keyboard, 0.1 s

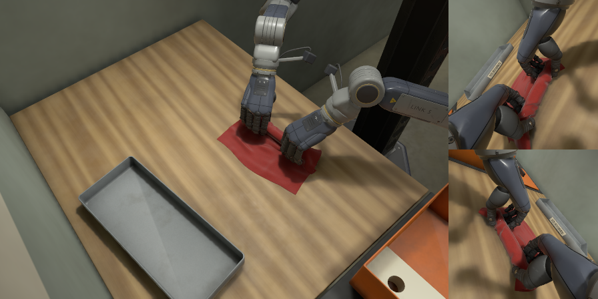R 70 737 608, 0 100 0, -26 0 -97, 19, tips 23 31 123, 19 70 126, 3 61 125, -13 56 122, -27 58 109. L 151 736 521, 0 100 0, 98 0 21, 22, tips 23 -29 124, 21 -70 127, 4 -62 126, -13 -56 122, -28 -58 110. Base. Camera 1574, -4 81 58, 100 5 0

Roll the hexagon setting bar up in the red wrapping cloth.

R> r2 x15 thumb 0 -1 1 index 0 1 1 L> r2 x15 thumb 0 1 1
